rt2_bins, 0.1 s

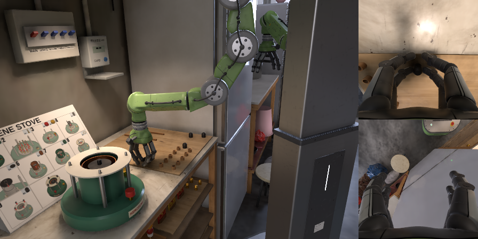R 466 -295 318, 0 0 -100, 0 100 0, 126, tips 18 -74 147, 18 74 147, -18 74 147, -18 -74 147. L 303 485 26, 0 0 -100, 77 64 0, 11, tips 19 13 146, 18 -13 146, -18 -18 147, -18 17 147. Base. Camera -659 726 542, 87 -37 -33, -41 -91 -4

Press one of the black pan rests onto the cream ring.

0 128 128 128 128 128 128 0 128 128 128 128 128 128 128 128 128 128 128 128 128 128 128 128 128 128 255 128 126 127 128 131 126 128 132 126 128 124 126 128 128 128
